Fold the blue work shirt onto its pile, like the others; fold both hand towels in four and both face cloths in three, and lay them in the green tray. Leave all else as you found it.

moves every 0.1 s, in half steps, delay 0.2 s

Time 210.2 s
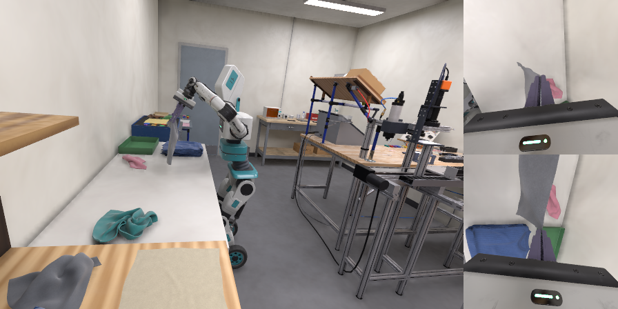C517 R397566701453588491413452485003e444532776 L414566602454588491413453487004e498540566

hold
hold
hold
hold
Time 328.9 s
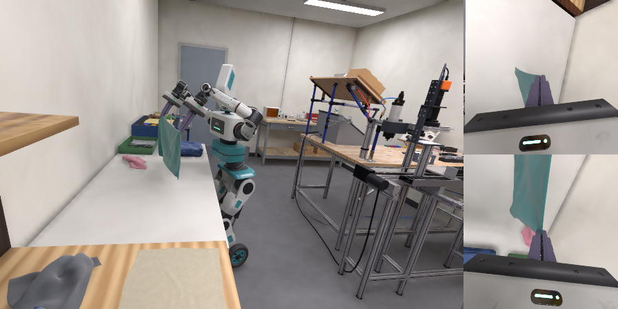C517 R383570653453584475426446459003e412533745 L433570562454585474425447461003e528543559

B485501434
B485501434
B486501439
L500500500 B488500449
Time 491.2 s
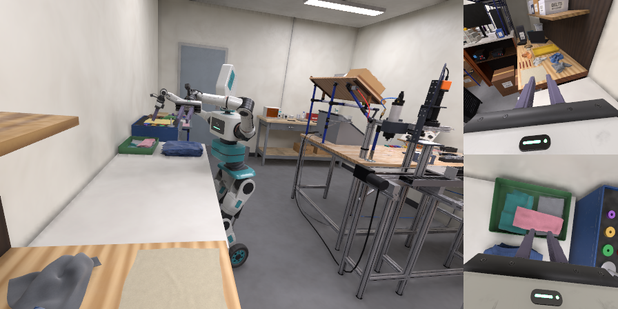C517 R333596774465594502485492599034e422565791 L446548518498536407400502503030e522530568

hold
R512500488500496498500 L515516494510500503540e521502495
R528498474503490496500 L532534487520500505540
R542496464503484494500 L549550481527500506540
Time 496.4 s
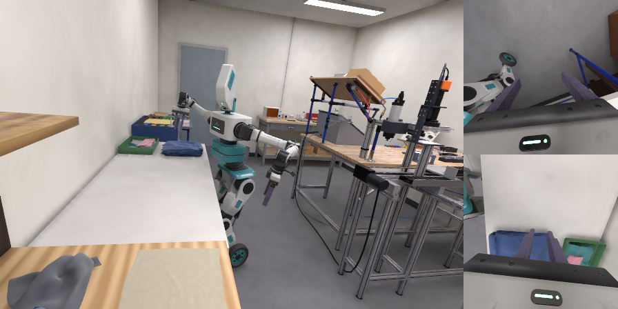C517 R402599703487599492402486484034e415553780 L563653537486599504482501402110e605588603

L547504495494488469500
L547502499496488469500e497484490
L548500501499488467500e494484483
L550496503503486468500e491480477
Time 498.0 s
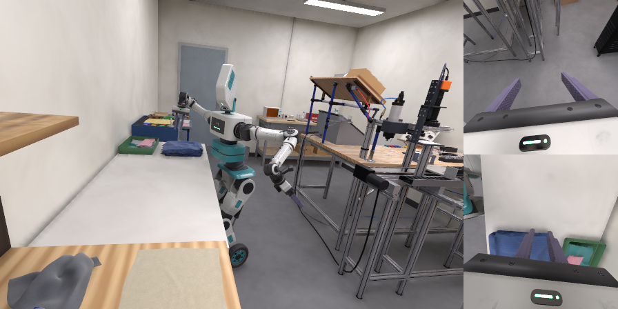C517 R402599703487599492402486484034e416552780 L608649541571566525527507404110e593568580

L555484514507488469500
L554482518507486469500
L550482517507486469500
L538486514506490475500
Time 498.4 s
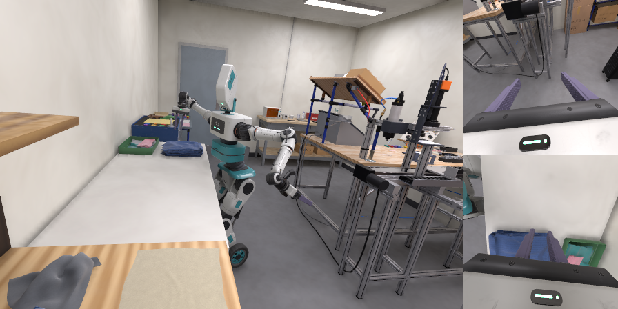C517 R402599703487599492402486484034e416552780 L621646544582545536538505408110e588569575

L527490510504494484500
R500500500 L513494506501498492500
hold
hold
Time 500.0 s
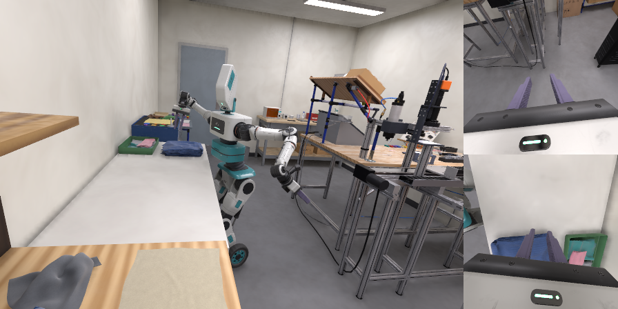C517 R402597702483598490401483501032e416551780 L613644534569569523525507403050e595567583

R499496496496512501500 L442494481493514531500e517508523
R499496496498512502500 L440490485493514531500e517512523
R499496496497512504500 L437488487493512531500e517510525
R499496496495512503500 L435486489491512533500e515510522
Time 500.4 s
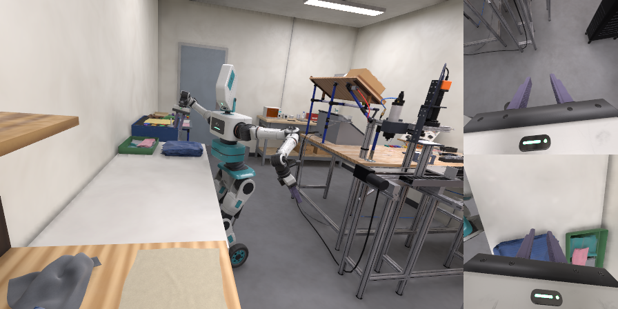C517 R401597701481598490402482511032e416550780 L600642530551585511514505401050e599568588

R499496494496512501500 L433486490491514531500e513512520
R499496494496514501500 L428484494494518527500e508510513
R497496493495516503500 L422480497499520524500e503510505
R497494493493516505500 L413474501499524520500e496512489
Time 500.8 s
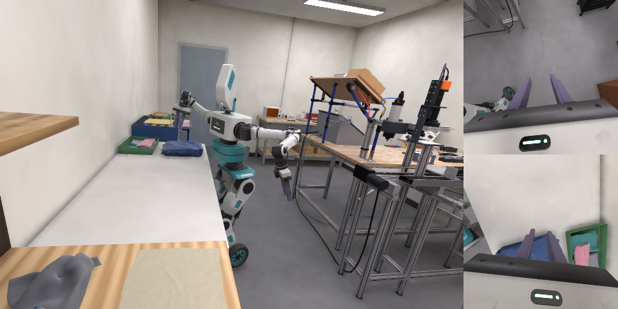C517 R401596700478597489404481521032e416550779 L585639527531595501502501400050e601570592

R497494493493518505500 L406468505500526516500e490508482
R497494495493518503500 L406466507500526514500e485504476
R497494493494516501500 L408464509502524512500e482506471
R499494494493514503500 L407460513500522512500
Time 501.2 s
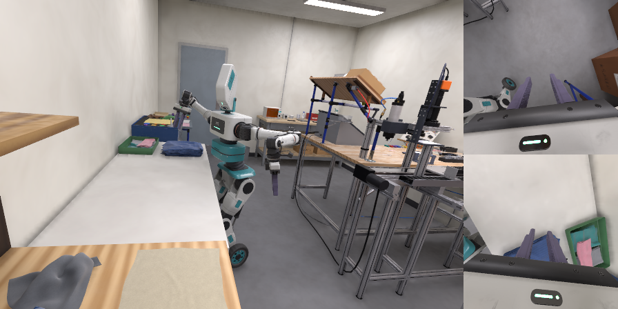C517 R400595699473596488409479535032e416549779 L565633527517598496483499401050e599572589

R499496496493514503500 L409462517501522510500e480492471
R497494495493516503500 L407462517501522510500e475488466
R497494493493516503500 L404464518502522512500e469498461
R499494494495514503500 L406464521502524512500e466510459
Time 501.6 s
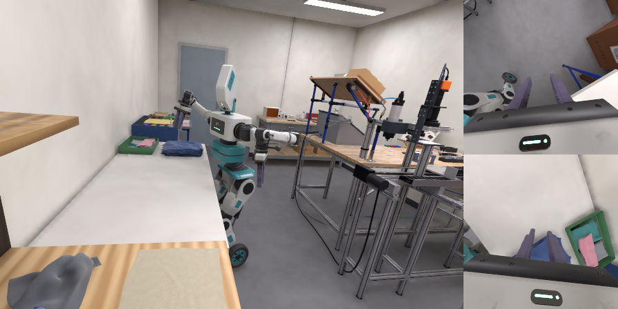C517 R400593698470594487414479546032e417548779 L545624530508600494466497406050e595571582

R499494496495514503500 L408464521500524512500
R497496495493516503500 L407466525501524510500
R497494493492518503500 L407468529501524510500
R497494493492516503500 L410470533499522506500
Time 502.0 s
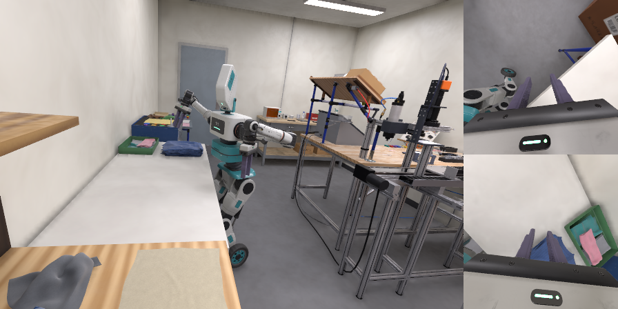C517 R400592696466593487420479557032e417546778 L524616535498600494450494413050e586572573

R499494494491514505500 L415474540497520504500
R499496494491516505500 L418474547498520502500
R499496494492516503500 L420474553498520502500
R497496493492514501500e504490499 L423476557498518502500
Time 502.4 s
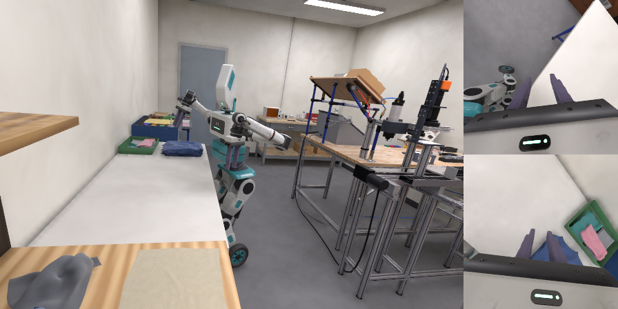C517 R399591695461591485429481568032e417545778 L504610543493600493437490423050e573574562

R497496495493514503500 L428480562500518502500
R499496496493514503500 L432480567500518502500e423496475
R499496494492512503500 L431480569498518502500e422488479
R499496496492512503500 L433482571498518502500e422484483
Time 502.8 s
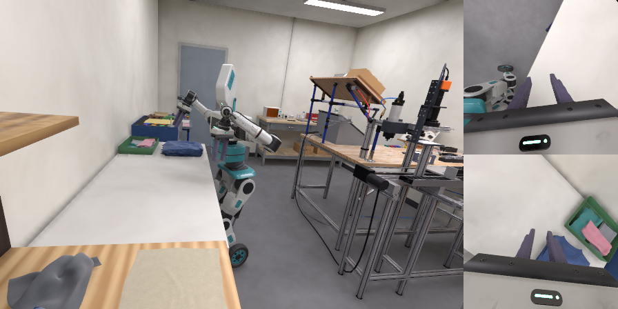C517 R399590694458589485438484576032e418543777 L487605556491599493426489433050e556575555

R499496496493514503500 L437484574500516502500e421482488
R499496494493514503500 L438486576500516502500e424470495
R497498495494512501500 L443486575500516502500e433454502
R498498498494508501500 L457490560500514500500e453456505
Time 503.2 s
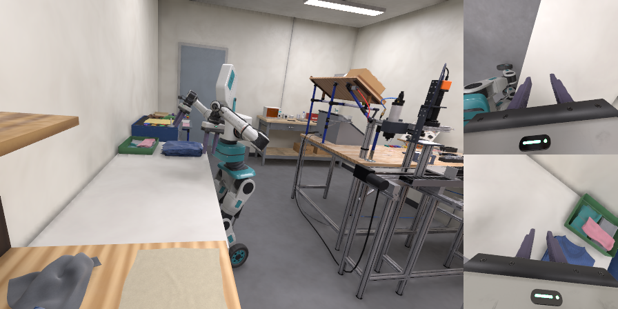C517 R398589693454587484446487583032e418542776 L472601572490599492418487444050e537570552

R500500498496506501500 L472494542500510500500e471466506
L485498520
hold
L500500500
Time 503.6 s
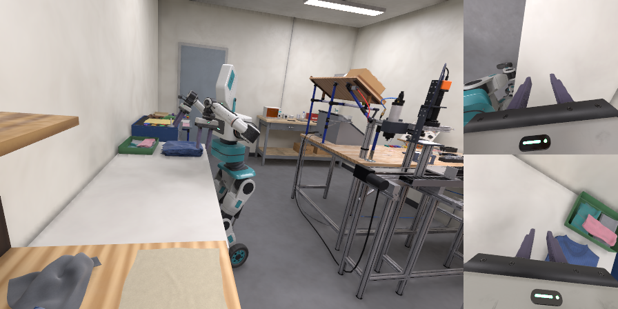C517 R398589692452586484452490587032e418542776 L464599583489599492414487452050e529562553

hold
L500500500
hold
B499500502
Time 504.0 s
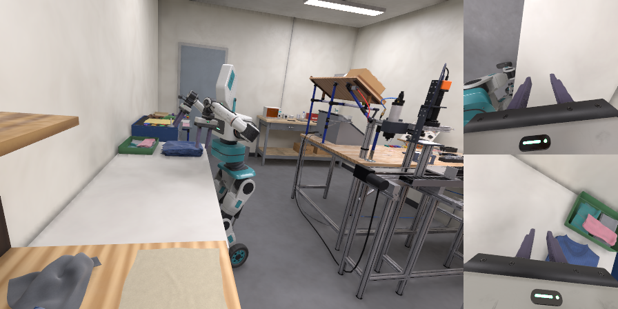C517 R398589692452586484451490587032e418542776 L463599584489599492414487451050e530562553

B497500508
R500498500 B495500516
B492500524
R500500498 B489500532
L502500500 B486499540
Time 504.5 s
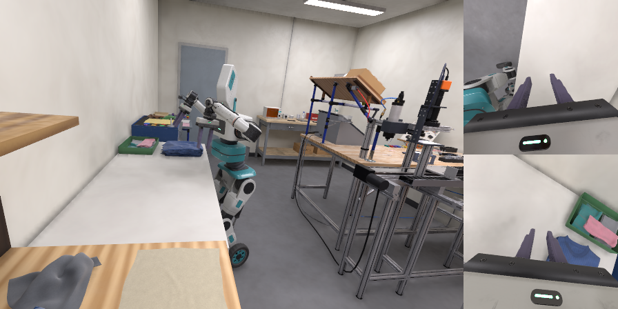C517 R399589689453586482448490585032e416542773 L468599583489599492415487448050e538562555

B484499548
L502500500 B482499554
B480499560
B478499565
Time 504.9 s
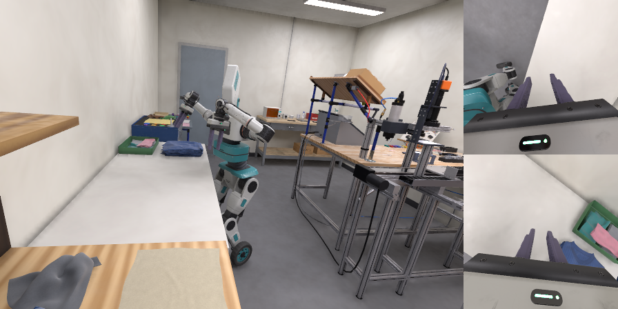C517 R405589678456586476438490578032e410542762 L488599581490599491423487438050e562563564

R502498498 B477499570
B475498574
R500500500 B474498577
L502498500 B473498579
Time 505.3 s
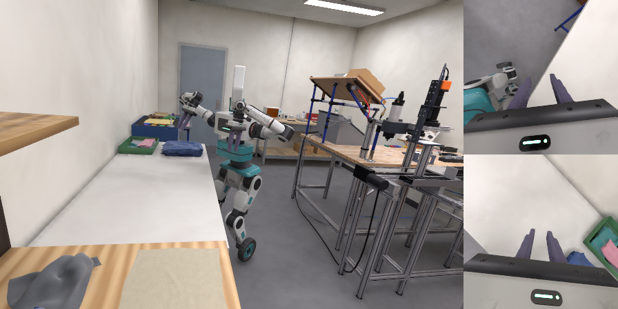C517 R418588661462586468423489563032e405541744 L519599584492599489437486423050e596563583

B473498580
L500500500500498500500 B473498581
R500500500 B474498580
B474498579
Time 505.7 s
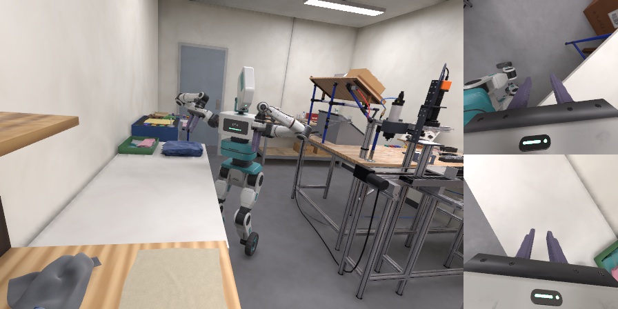C517 R437589646471586459410489542032e404541723 L553599596495599487458486410050e629563614

B474498577
B475498574
B477498569
B478499565
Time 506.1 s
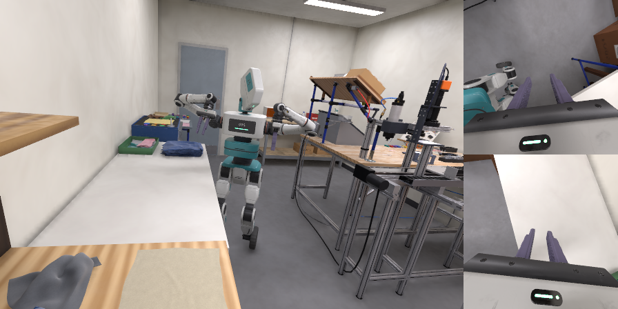C517 R458589636481586453402489519032e408541703 L583599615498599486482486403050e652563651

B480499560
B482499554
B485499547
B487500539
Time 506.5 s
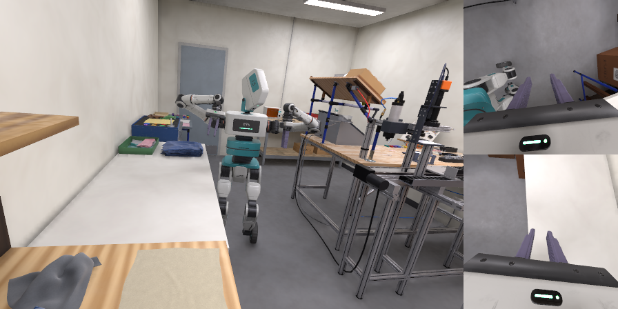C517 R477588632491586451401489500032e414541688 L604599636501599486501486401050e664563682

R498500500 L498500498 B489500532
L498500498500502500500 B492500524
B495500516
R498502500 B497500507
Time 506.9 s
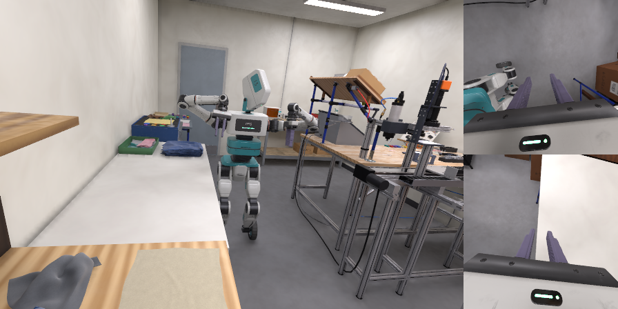C517 R488588631497586450401489489032e419542681 L614599650503599486512486402050e668563700

B501500502
B505500500
B509500500
B512500500
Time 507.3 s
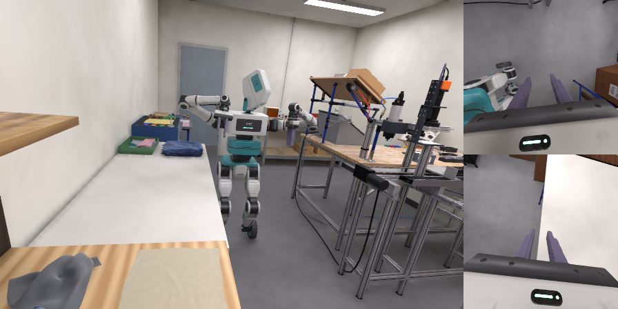C517 R490588631498586450401490487032e419542679 L615599652503599486514486402050e668563702

B516500500
B521500500
B525500500
B529500500
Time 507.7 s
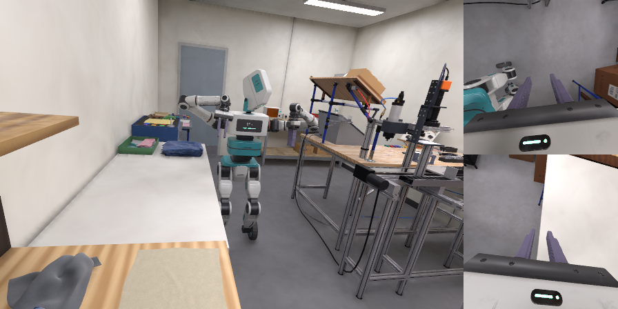C517 R491588625498586450401490487032e420542672 L616599646503599486514486402050e669563695

B532500500
B536500500
R500500498 B539500500
B542500500
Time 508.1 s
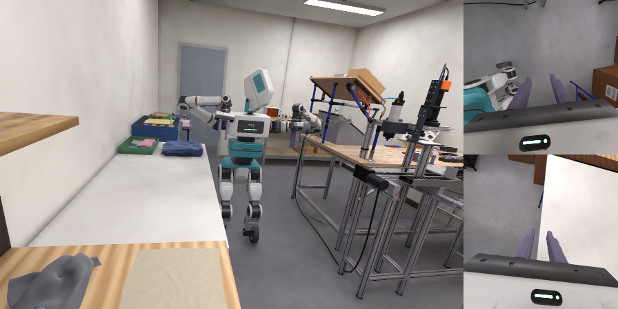C517 R493589611498586450401490487032e423542658 L618599632503599486514486402050e671563681

B546500501
B549500501
B552500500
B555500500
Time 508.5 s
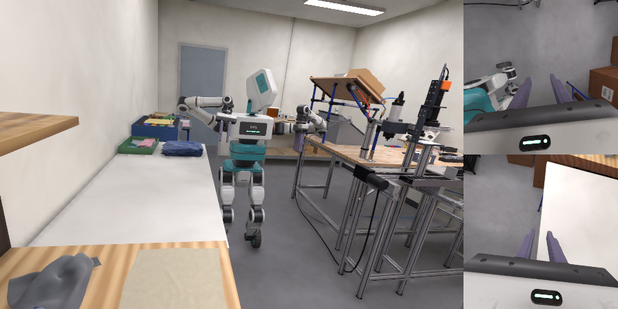C517 R496588592498586450401490486032e426542638 L621599613503599486514486402050e674563661

B558500500
B560500500
B562500500
B565500500
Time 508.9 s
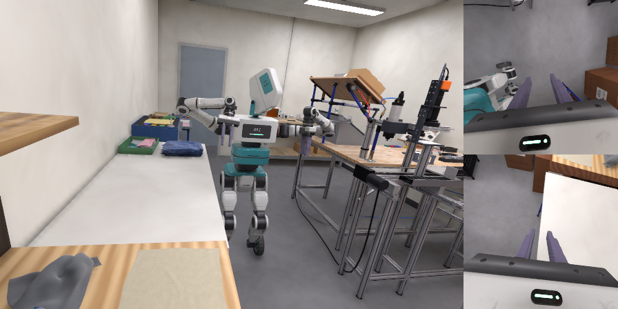C517 R500589567498586450401490486032e430542613 L625599588503599486514486402050e678563636

B567500500
B568500500
B569500501
B571500501
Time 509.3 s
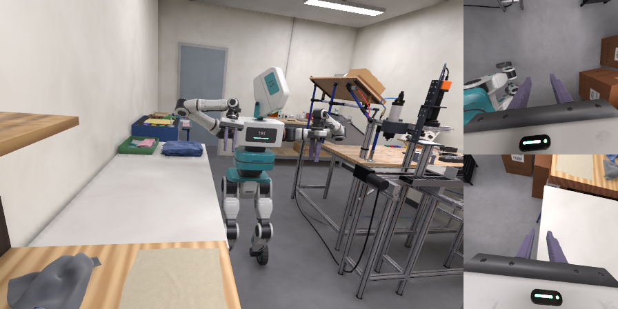C517 R505589538498586450401490486032e434542584 L630599560503599487514486402050e683563607

B572500500
B573500500
B574500500
B574500500
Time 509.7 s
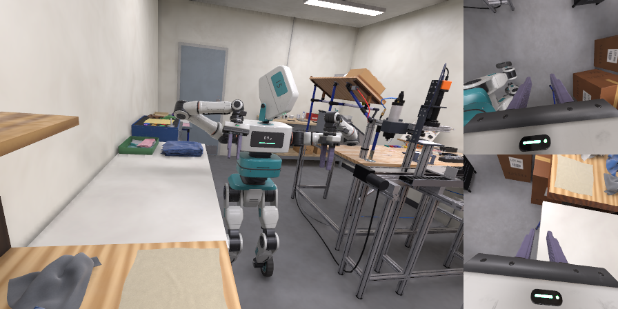C517 R510589507498586450401490486032e440542552 L635599528503599487514486402050e688563575

B574500500
B574500500
B574500500
B574500501
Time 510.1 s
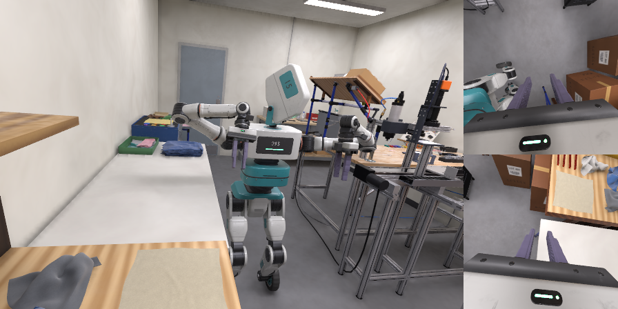C517 R515589474498586450401490486032e445542519 L640599496503599487514486402050e693563543

B573500501
B572500500
B571500500
B569500500
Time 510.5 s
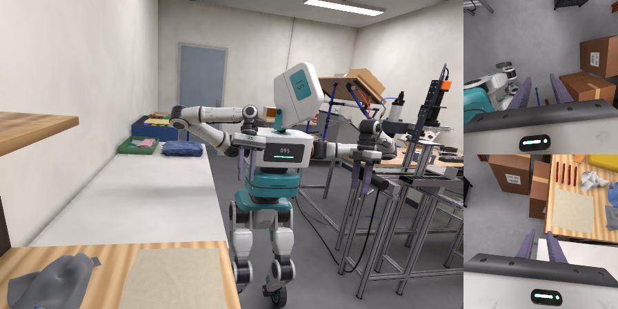C517 R520589442498586450402490486032e450542487 L645599463503599487514486402050e699563511

B568500500
B566500500
B564500500
B562500500
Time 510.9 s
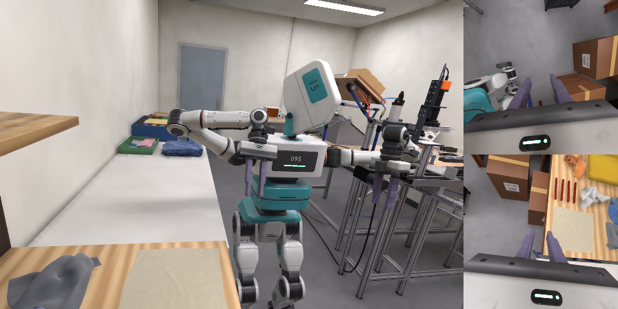C517 R525589412498586450402490486032e455542457 L650599433503599487514486402050e703563481

B560500501
B557500501
B554500500
B552500500
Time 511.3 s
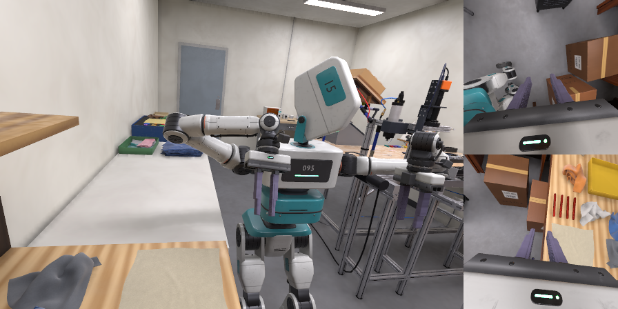C517 R530589384498586450402490486032e459542430 L655599406503599487514486402050e708563454

B549500500
B545500500
B542500500
B539500500
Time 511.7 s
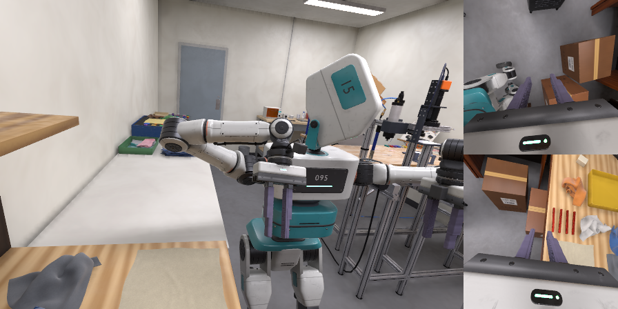C517 R533589362498586450402490486032e463542408 L658599384503599487514486402050e711563433

B535500500
B531500500
B528500500
B524500500
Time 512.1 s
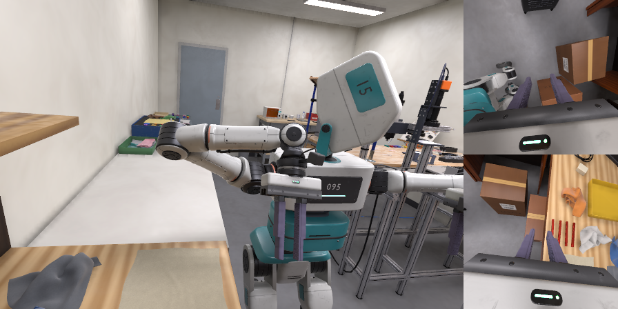C517 R536589346498586450402490486032e465542393 L661599367503599487514486402050e714563417

B520500500
B516500500
B512500500
B508500500
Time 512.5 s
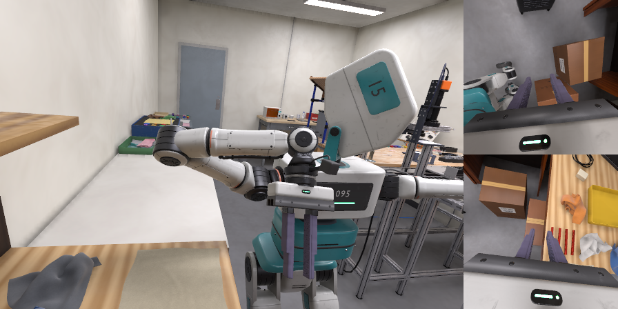C517 R538589336498586450402490486032e467542384 L663599357503599487514486402050e715563408

B504500500
hold
hold
R483504489502500498503
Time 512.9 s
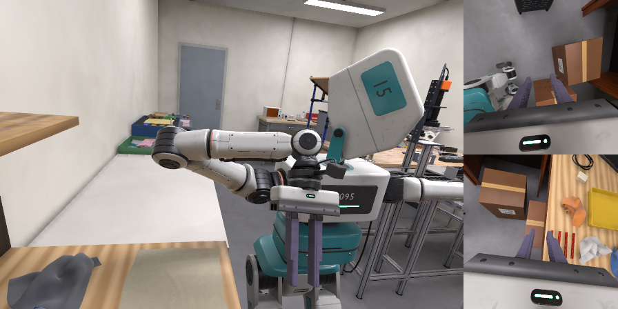C517 R538589333498586450402490486032e467542381 L663599354503599487514486402050e716563406

R467508477506502499500
R452514469508504497500
R445518464508504497495
R443522461508504497500
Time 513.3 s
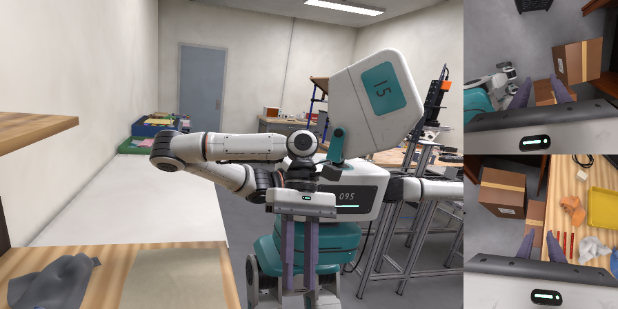C517 R533590330498588452401491487035e464547383 L663599355503599487514486402050e716563406

R443524461508504497500
R445526462510504497505
R445528464510504497500
R447532464508504497500
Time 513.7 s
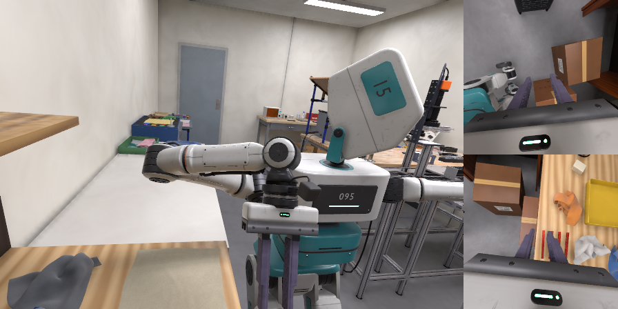C517 R521595321500591459401495489030e459556385 L663599355503599486514486402050e716563406

R449534462508504497500e495512505
R449536462510504499500
R451536463510504499500
R451540465508504501500
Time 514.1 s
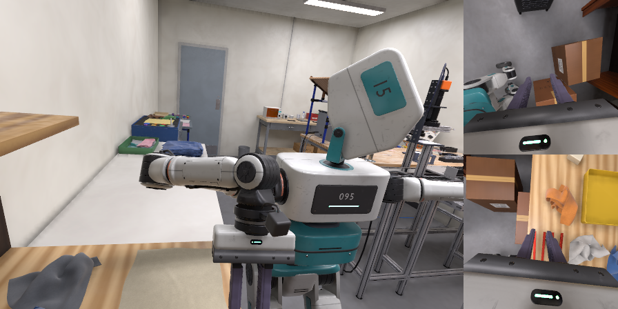C517 R509602313501594467400498491030e458559386 L663599355503599487514486402050e716563406

R453544465508504501500
R456548467508506501500
R458550468508506503500
R460552468508504503500
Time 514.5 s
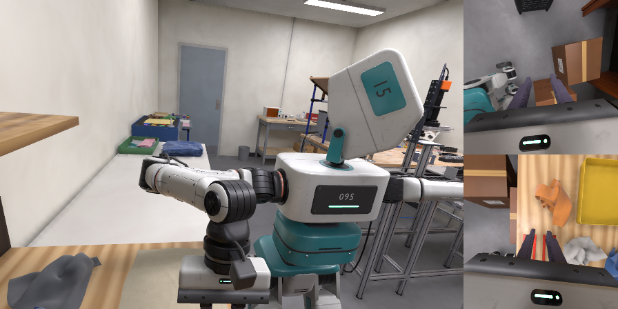C517 R498612305500597475400498494030e458561383 L663599355503599486514486402050e716563406

R462554470508504503500
R464558472508504501500
R468558473508504501500
R475546480506502503500e513496480
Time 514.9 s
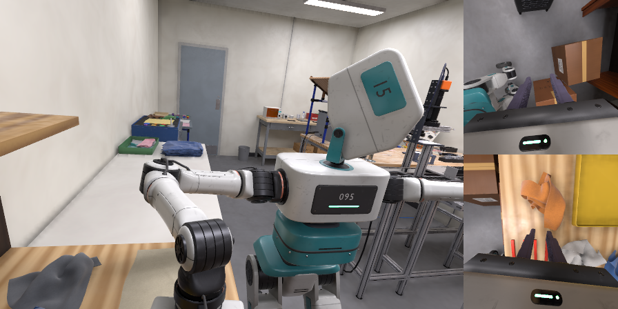C517 R490624298497598481400497498030e461562378 L663599355503599486514486402050e716563406

R484530488504502503500e508498489
R493512493e503502496
hold
R500500500
